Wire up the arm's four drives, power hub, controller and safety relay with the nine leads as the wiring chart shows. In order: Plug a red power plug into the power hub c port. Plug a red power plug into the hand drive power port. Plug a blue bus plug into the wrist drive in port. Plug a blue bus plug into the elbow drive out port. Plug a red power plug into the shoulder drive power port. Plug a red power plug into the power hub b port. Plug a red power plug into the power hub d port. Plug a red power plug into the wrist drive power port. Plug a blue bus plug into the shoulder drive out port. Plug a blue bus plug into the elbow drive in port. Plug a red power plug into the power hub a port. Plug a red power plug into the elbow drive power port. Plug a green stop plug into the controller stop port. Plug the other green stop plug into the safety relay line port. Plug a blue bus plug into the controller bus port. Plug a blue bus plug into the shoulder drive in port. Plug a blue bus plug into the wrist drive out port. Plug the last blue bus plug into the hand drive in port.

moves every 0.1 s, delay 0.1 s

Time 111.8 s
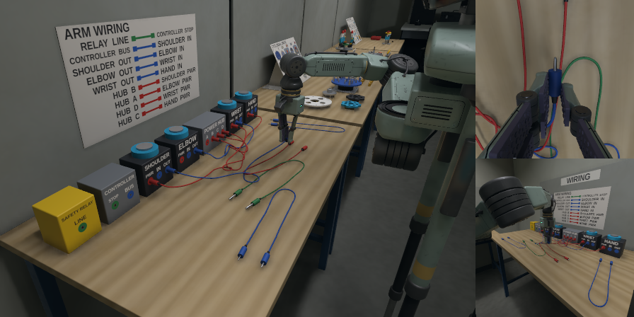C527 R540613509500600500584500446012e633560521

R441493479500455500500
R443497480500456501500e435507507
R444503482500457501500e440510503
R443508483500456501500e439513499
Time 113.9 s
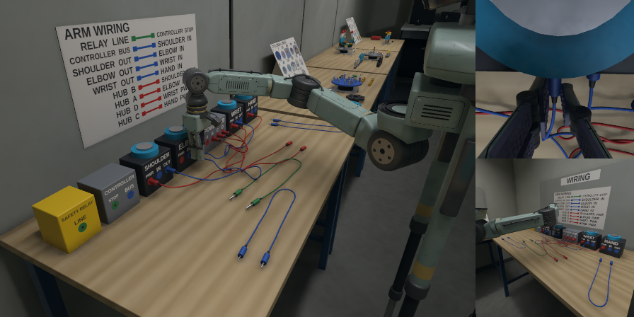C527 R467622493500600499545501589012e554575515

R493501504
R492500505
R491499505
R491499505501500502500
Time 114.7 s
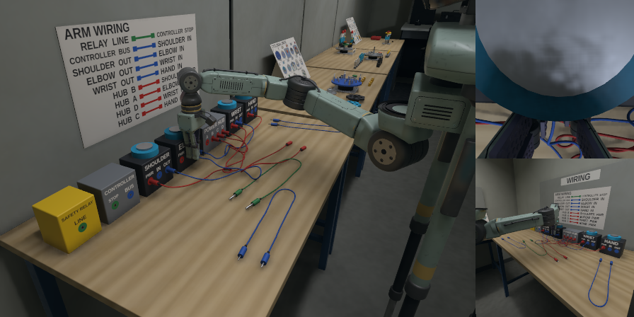C527 R463622496501600500544500590012e551575512

R501499499500501501500
R502499499
hold
hold
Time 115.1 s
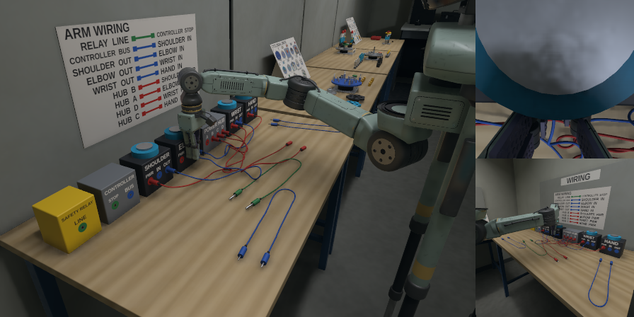C527 R463622496500600500545500590012e551575513

R501499499500500500517
hold
hold
R501499500
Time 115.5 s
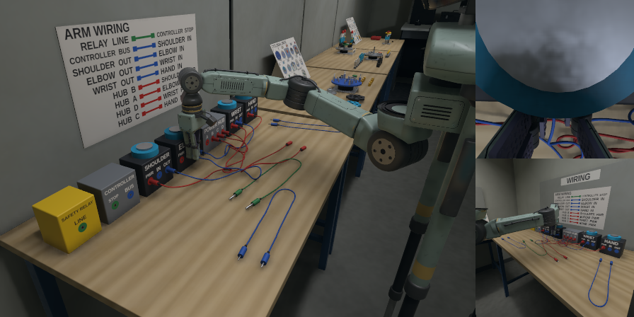C527 R464622495500600500544500590016e551575513

hold
hold
hold
hold
R506494498e505493502
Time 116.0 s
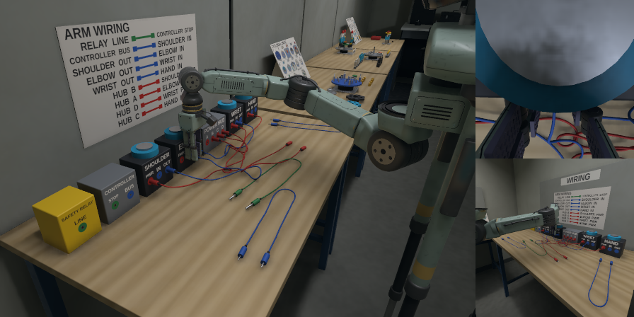C527 R464622495500600500545500590030e552575513

R515486497500502500500
R531479501500510500500
R545478507500519500500
R551486519500529499500e547489522
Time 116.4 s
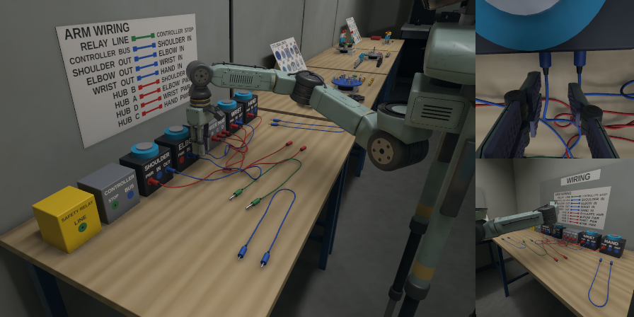C527 R473616495499600500553500585030e557572516

R554494528499538499500e554492522
R554498533499542499500e557493519
R555499533499543499500e559494515
R556500533500543499500e560494510
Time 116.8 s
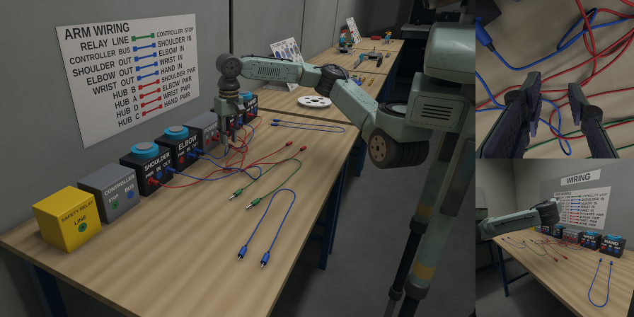C527 R495613507499600500589501546030e579568525

R558502533500543499500e561495506
R557502537499544499500e561496502
R554502539499544500500e558496498
R553503538500543499500e555496494
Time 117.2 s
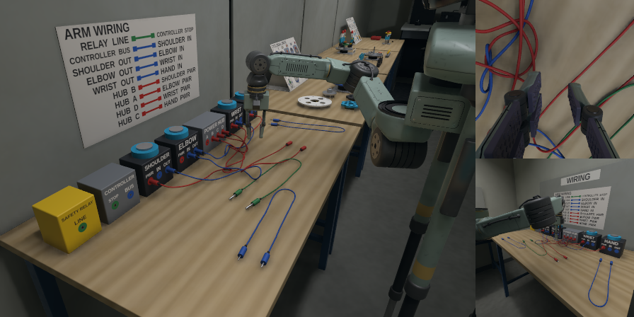C527 R519614521499600500599501486030e605566528

R554505534500539499500e553497491
R554508531500531499500e551502489
R549511528500521500500e545506489
R537512522500511499500e532506491
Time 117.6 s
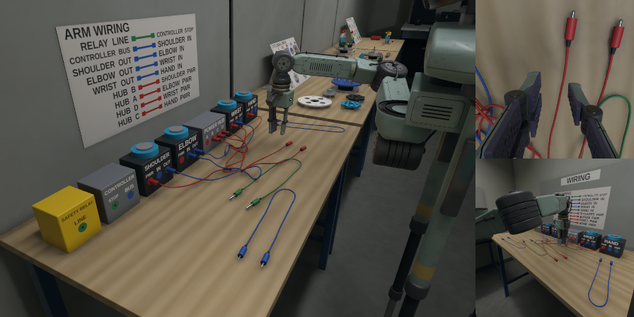C527 R540616535499600500580500440030e627566525

R525509516
R512505508
hold
hold
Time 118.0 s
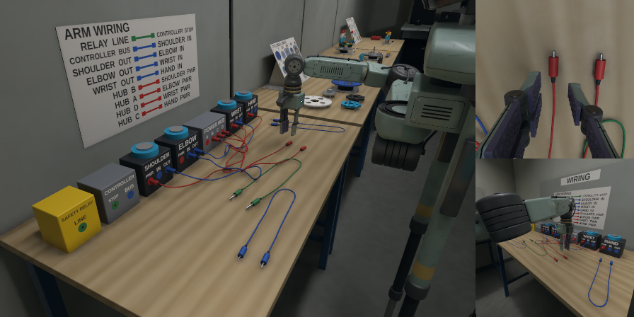C527 R549619540500600500576500435030e637568522

hold
hold
R500508500
R500517500500501500500
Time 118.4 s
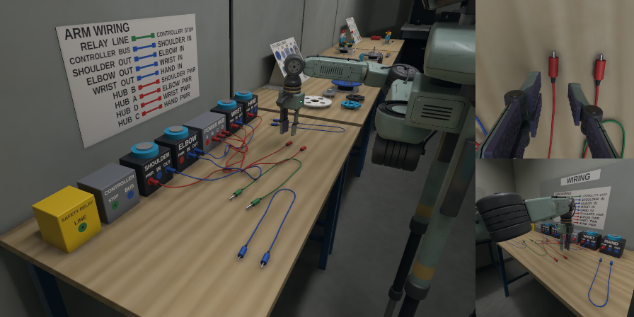C527 R549619540500600500576500435030e637568522

R499525501
R497527502500501501500
R498523502500501501500
R500515501500501500500e501506501
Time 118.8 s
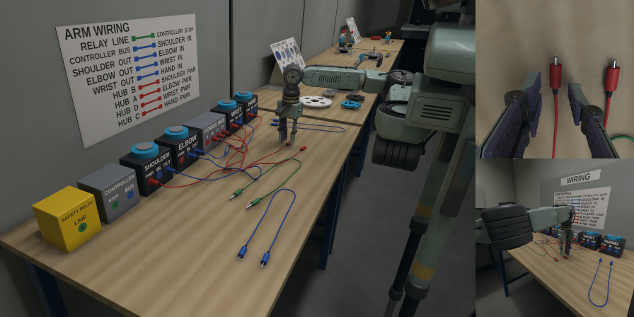C527 R549630541500600500575500434030e637573523

R501507501
R500502500
hold
hold
R500500500500500500470
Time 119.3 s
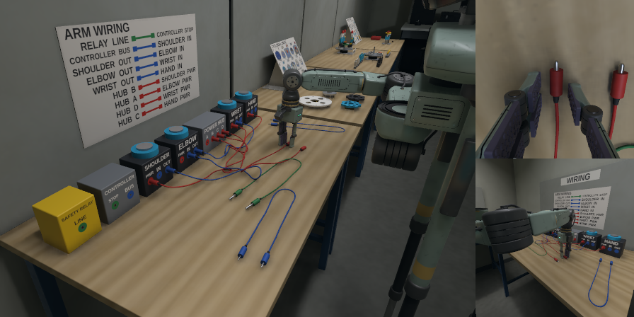C527 R549632541500600500575500433030e637575524

hold
hold
hold
hold
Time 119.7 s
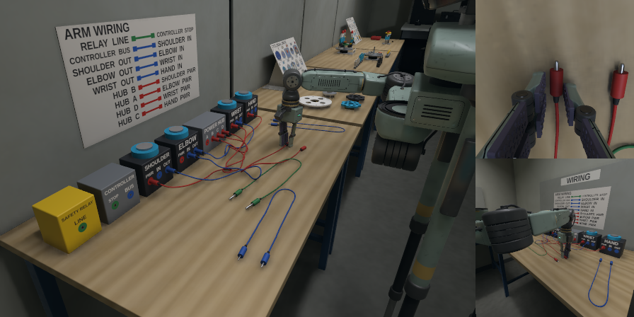C527 R549632541500600500575500433015e637575524

hold
hold
hold
hold
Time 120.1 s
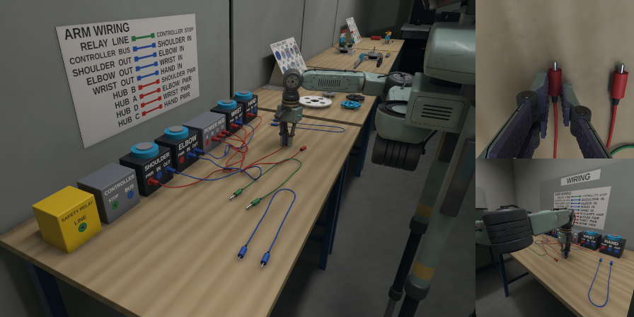C527 R549632541500600500575500433012e637575524

hold
R500489501
R499477501500499500500
R492463497500492500500e492481499
R483457490500483500500e483479501
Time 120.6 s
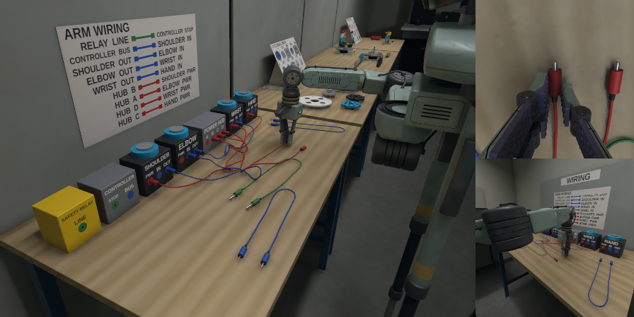C527 R549628542500600500575500434012e637573523

R469465484500471500500e471485506
R459481479500461500500
R452491477500456500500
R450494476500456500500e451503510
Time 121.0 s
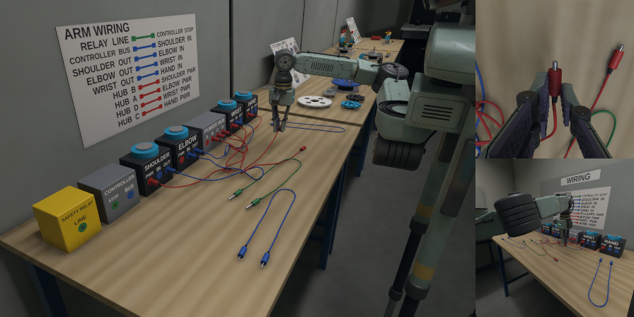C527 R537614535500600500594500467012e626567526

R449496476500456500500e449502507
R449499477500457500500e449503504
R450504477500456501500e450508502
R451508478500457501500e451509499
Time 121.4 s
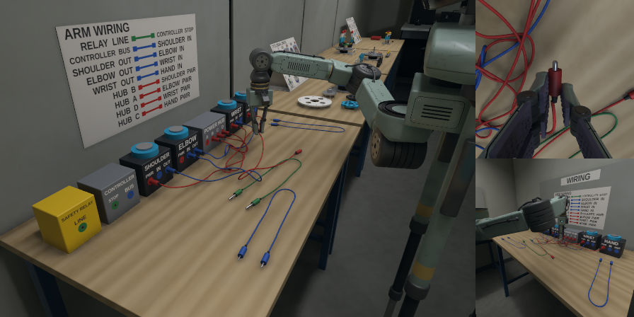C527 R516613526501600499596499529012e604568529

R449510479500456501500e448510496
R448512483500459501500e449510493
R452515492501469501500
R459519502501481501500
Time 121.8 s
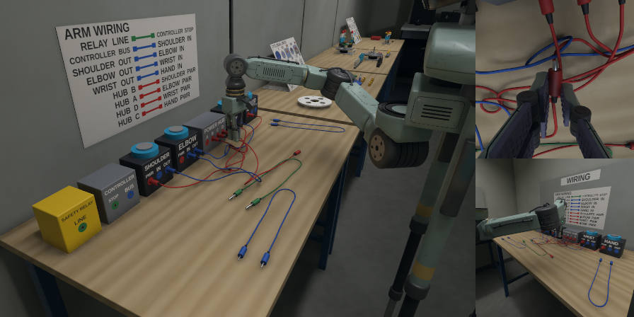C527 R495616517501600499561500579012e583572527

R471516508500491501500
R482511509
R493505506
hold
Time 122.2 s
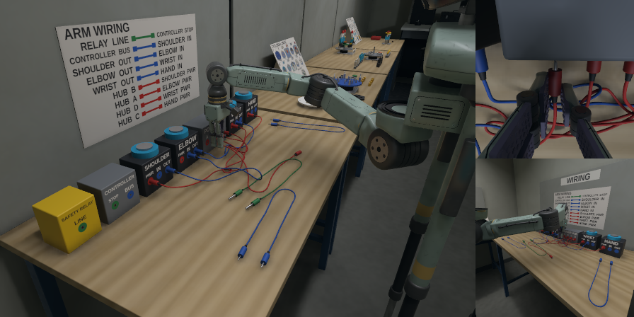C527 R482623519501600499546500589012e571577524

hold
hold
hold
hold
hold
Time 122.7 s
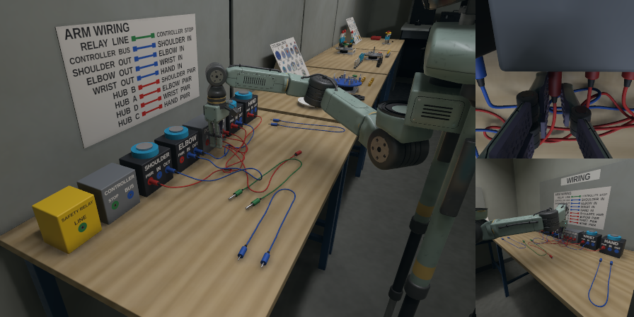C527 R482623519500600500546500589012e571577524

hold
R498500502500499500500
R496500503501498500500
R495500503501498500500
R495500503
R494499503
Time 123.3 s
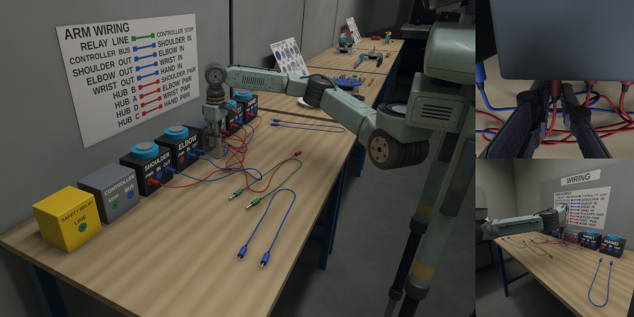C527 R481623520500600500545500589012e569577523

R493499503
R493499504
R493499504501500502500
R492499505
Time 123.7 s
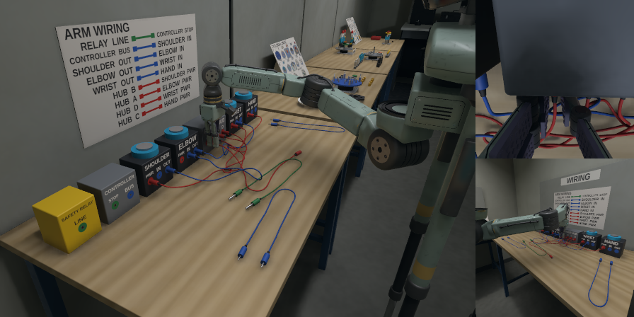C527 R479623521501600500544500590012e567577522

R492499505501500503500e499496499
hold
hold
R498499502501501502500
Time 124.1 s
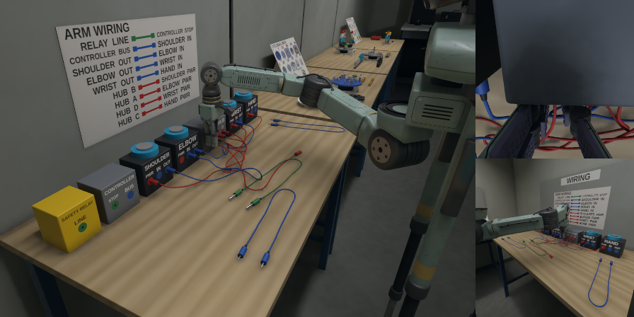C527 R477623522500600500544500590012e566576522

R502499500501501501500
R503499500
R502499500500500500500
hold
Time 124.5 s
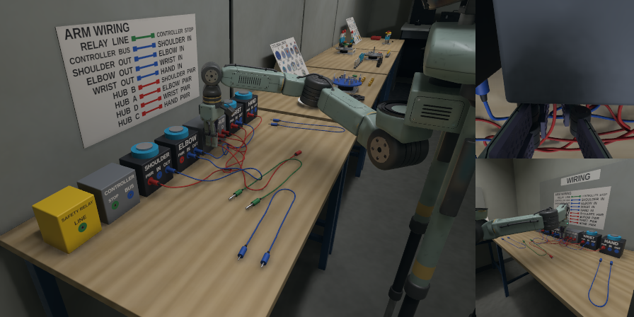C527 R478623522499600500544500590012e567576522

hold
R502499500500500499518
hold
hold
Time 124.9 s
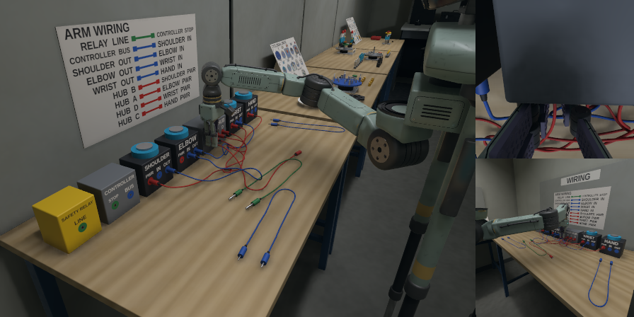C527 R478623522500600500544500590013e567576522

hold
hold
hold
hold
hold
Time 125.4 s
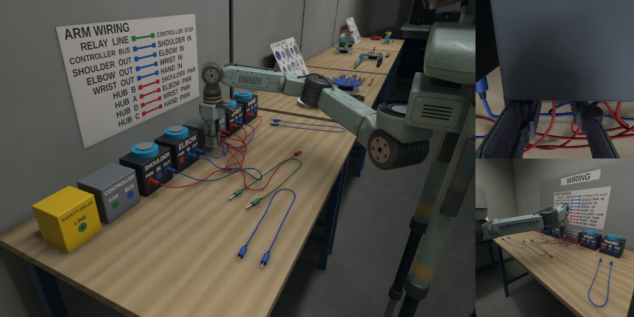C527 R478623522500600500544500590030e567576522

R507493499
R515486497500502500500
R529478496500510501500
R541477495500520500500e540488511
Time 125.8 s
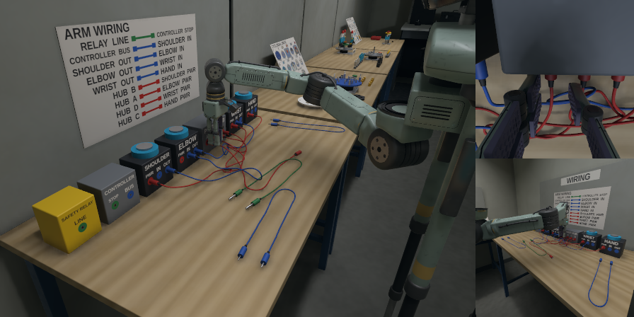C527 R482619521500600500546500589030e570575523

R548484497500531500500e546487511
R547493498499538500500e546491509
R547500500499543499500e546494507
R546501501499544499500e545494504
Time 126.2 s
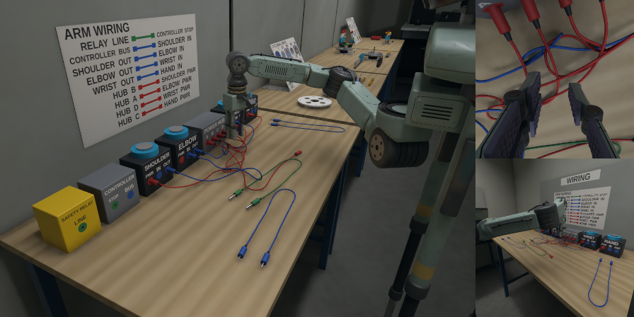C527 R501614519499600501581500559030e587571528

R544502500499542499500e544493501
R544503500499543500500e545493499
R544502500499543500500e545492496
R545502500499543500500e546492493
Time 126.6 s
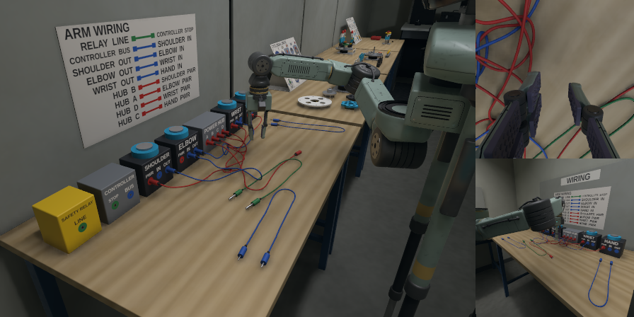C527 R520614520499600501600501502030e607568529

R547502501499543499500e548492490
R548503501499540499500e548492487
R551508501499533499500e551498485
R551514500499524500500e552505483
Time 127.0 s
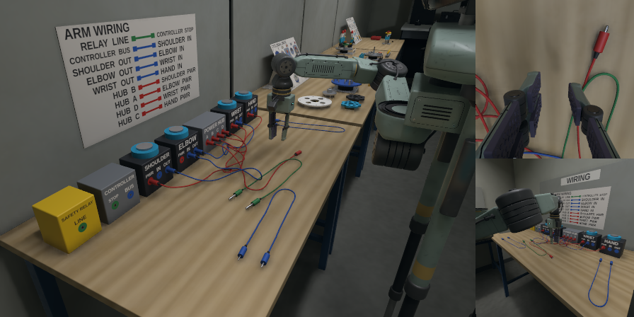C527 R540616520500600501584501445030e627564525

R540513499499513500500e541506485
R528509499
R514504500
R504502500
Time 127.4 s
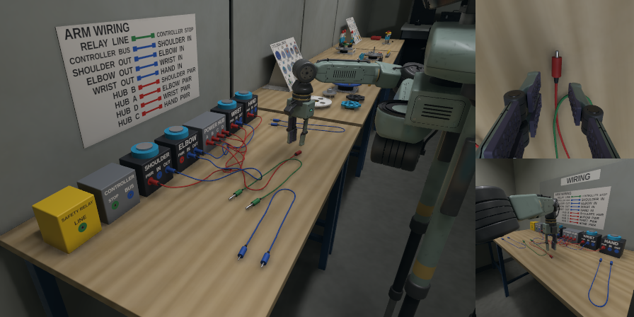C527 R555620520499600500573501432030e645566518

hold
R500500500
R500501500
R500507501
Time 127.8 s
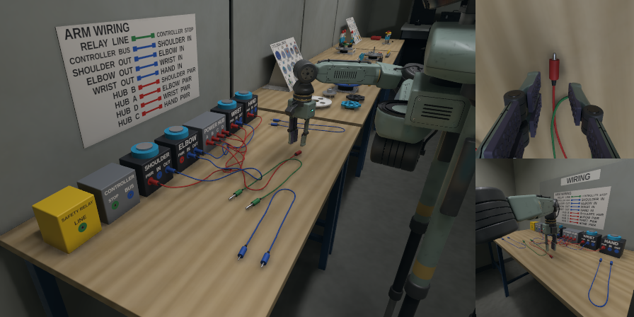C527 R555620520500600500574500432030e645567518

R500515501500501500500
R500522500
R499524499500501500500
R498519500
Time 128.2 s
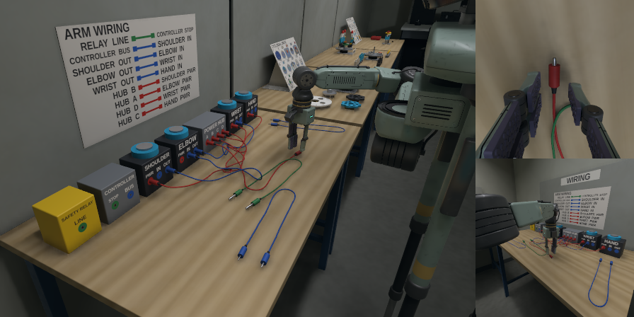C527 R555627520500600500573500432030e645570519

R499512500
R499506500
hold
hold
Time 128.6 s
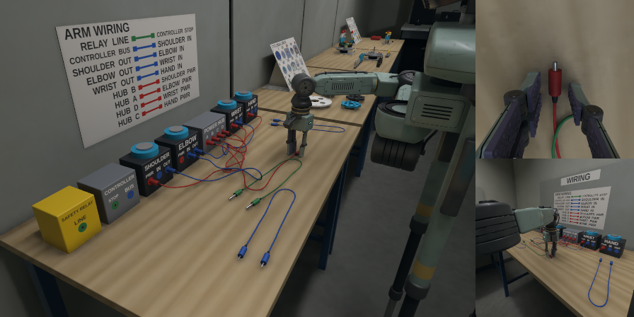C527 R554632520500600500573500431030e645573520

hold
R500499500501500500470
hold
R500500500
hold
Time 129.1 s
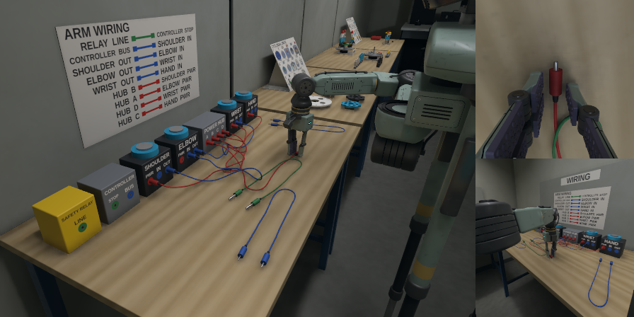C527 R554632520500600501573501431021e645572520

hold
hold
hold
hold
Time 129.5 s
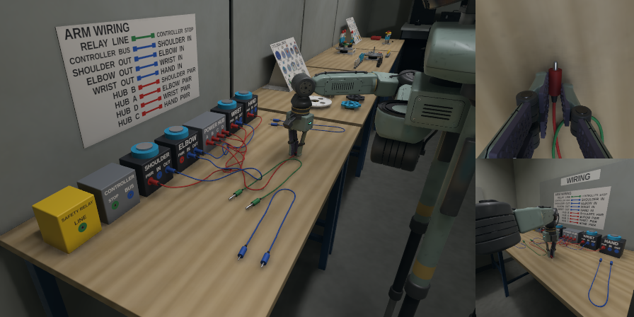C527 R554632520500600501573501431013e645572520

hold
hold
R500489500
R497475499500499500500e496485498
R489462494500493500500e488479500
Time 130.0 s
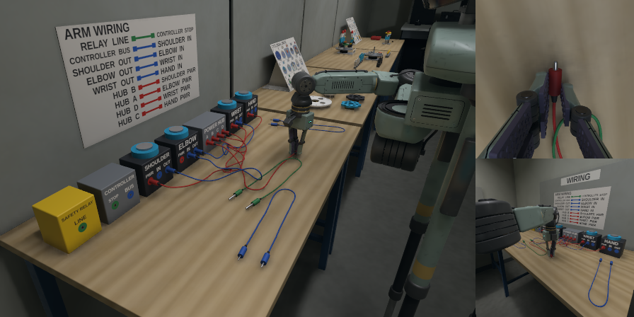C527 R554629520500600501573501431012e645572520

R478456488500486499500
R462464481499475499500
R448476475499467499500
R441485471500463500500e434494516
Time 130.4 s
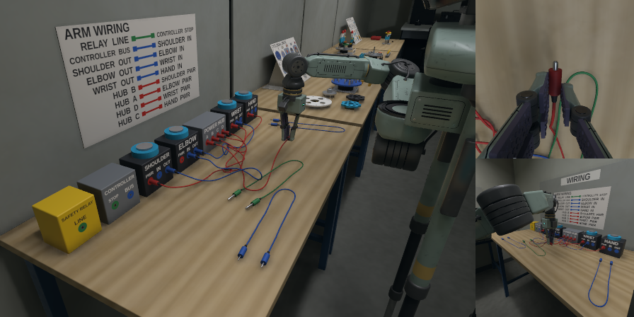C527 R543613514500600500588500452012e635564522

R440488468500461501500e432495511
R441491468500462501500
R440495468500461501500
R440503471500461501500
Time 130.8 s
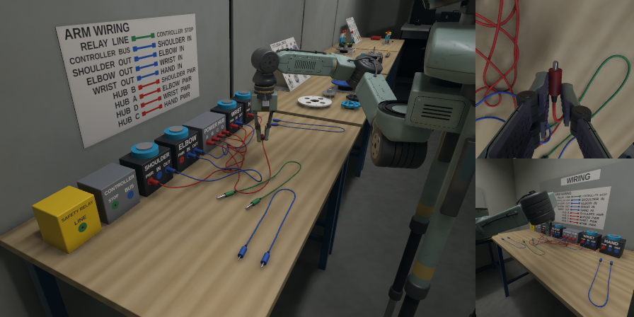C527 R518608501501600500600499505012e606562527

R440510473500461501500e434510493
R442513475500462501500e438510488
R440512473500461501500e438511483
R439513473500463501500e440513479
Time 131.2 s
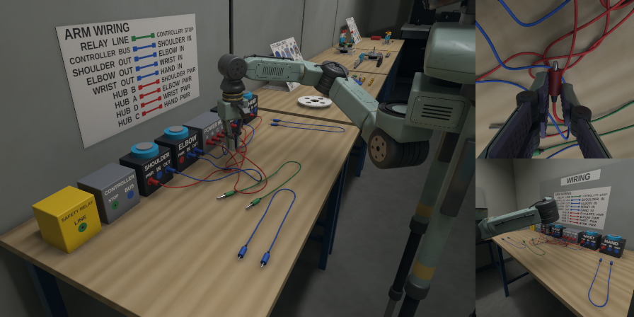C527 R494612489501600500582499558012e578566524

R439515476500465501500e443513475
R448517488500475501500e455512477
R457518499500484502500e468512482
R470516506
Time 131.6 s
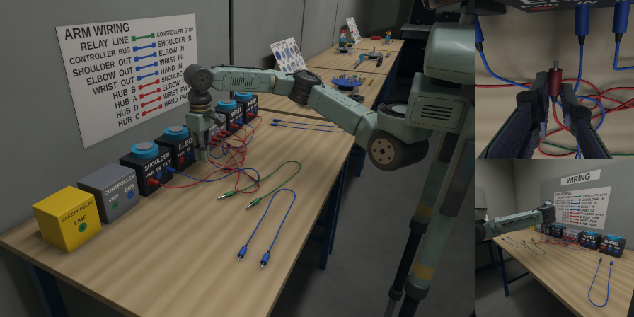C527 R471618481502600499550500587012e555571514

R482512508501498502500
R492507506501500501500
hold
hold
